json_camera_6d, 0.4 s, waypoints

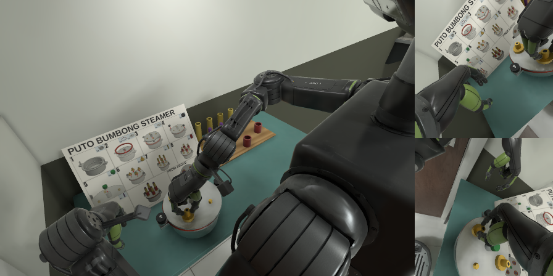R -57 206 592, 5 79 62, -96 20 -17, 6, tips 16 33 124, 16 63 125, 7 45 70, -9 40 63, -21 40 56. L -217 239 521, 5 78 62, 35 57 -75, 41, tips 15 -19 124, 23 -75 125, 6 -75 125, -10 -40 66, -22 -39 60. Base. Camera 1470, -6 -78 -62
{"right": {"position": [-0.057, 0.206, 0.592], "rotation": [0.264, 0.584, -0.767, -0.963, 0.205, -0.175], "gripper": 0.006, "thumb": [0.016, 0.033, 0.124], "index": [0.016, 0.063, 0.125], "middle": [0.007, 0.045, 0.070], "ring": [-0.009, 0.040, 0.063], "little": [-0.021, 0.040, 0.056]}, "left": {"position": [-0.217, 0.239, 0.521], "rotation": [0.935, -0.257, 0.243, 0.350, 0.566, -0.747], "gripper": 0.041, "thumb": [0.015, -0.019, 0.124], "index": [0.023, -0.075, 0.125], "middle": [0.006, -0.075, 0.125], "ring": [-0.010, -0.040, 0.066], "little": [-0.022, -0.039, 0.060]}, "base": [0.000, 0.000, 0.000]}

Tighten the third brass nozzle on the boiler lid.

{"right": {"position": [-0.057, 0.208, 0.594], "rotation": [0.263, 0.585, -0.767, -0.963, 0.204, -0.174], "gripper": 0.006, "thumb": [0.003, 0.034, 0.124], "index": [0.027, 0.061, 0.125], "middle": [0.006, 0.045, 0.069], "ring": [-0.010, 0.040, 0.063], "little": [-0.021, 0.040, 0.056]}, "left": {"position": [-0.218, 0.240, 0.521], "rotation": [0.935, -0.257, 0.244, 0.350, 0.566, -0.747], "gripper": 0.041, "thumb": [0.015, -0.019, 0.124], "index": [0.023, -0.074, 0.125], "middle": [0.006, -0.075, 0.125], "ring": [-0.010, -0.040, 0.065], "little": [-0.021, -0.039, 0.060]}, "base": [0.000, 0.001, 0.001]}
